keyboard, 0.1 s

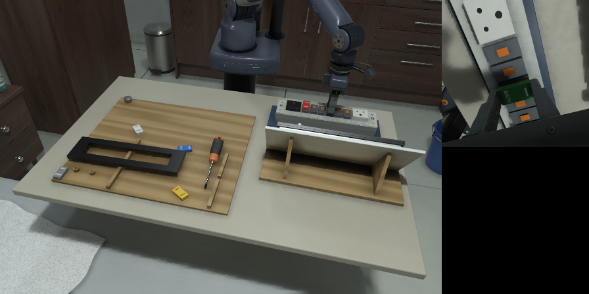R 357 633 962, -1 100 0, -25 0 -97, 42. Base. Camera 715, 0 64 76, 100 0 0

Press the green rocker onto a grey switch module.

> d1 f4 w1 x10
